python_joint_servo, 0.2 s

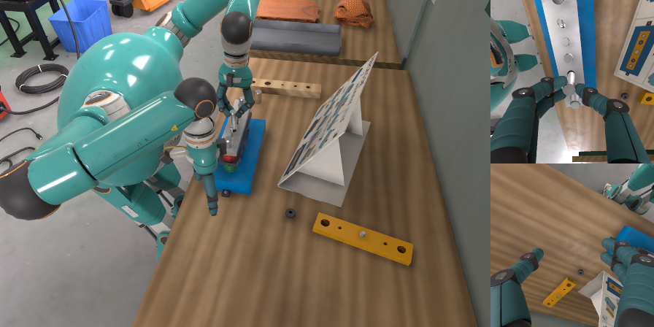R joints 131 109 -80 121 117 -104 -75, 361 -360 213, 0 -1 -100, -47 88 -1, 86, tips 0 -52 145, 12 51 147, -12 51 147. L joints 151 38 -91 101 -49 79 77, 352 -63 205, -5 -2 -100, 98 -18 -4, 10, tips 0 12 145, 12 -15 146, -12 -16 147. Torso joints 407. Base. Camera 546 -815 784, -15 69 -71, 98 21 -1
right.servo_j([2.281, 1.896, -1.399, 2.113, 2.042, -1.807, -1.301])
right.gripper.move(0.086)
right.move_thumb(0.000, -0.052, 0.145)
right.move_index(0.012, 0.051, 0.147)
right.move_middle(-0.012, 0.051, 0.147)
left.servo_j([2.633, 0.670, -1.591, 1.762, -0.860, 1.371, 1.346])
left.gripper.move(0.010)
left.move_thumb(0.000, 0.012, 0.145)
left.move_index(0.012, -0.015, 0.146)
left.move_middle(-0.012, -0.016, 0.147)
torso.move(0.407)
base.move(0.000, 0.000, 0.000)

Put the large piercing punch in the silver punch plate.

right.gripper.move(0.087)
left.servo_j([2.629, 0.671, -1.594, 1.774, -0.867, 1.360, 1.352])
left.gripper.move(0.000)
left.move_thumb(0.000, 0.004, 0.142)
left.move_index(0.012, -0.009, 0.144)
left.move_middle(-0.012, -0.009, 0.144)
